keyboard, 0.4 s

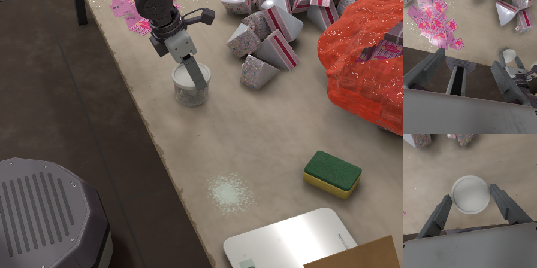R -25 896 1094, 31 94 14, 41 0 -91, 85. L -73 673 1328, 0 100 0, 36 0 -93, 104. Camera 964, 0 70 71, 100 1 0

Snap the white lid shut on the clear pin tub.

R> f10 w1 x11 L> a1
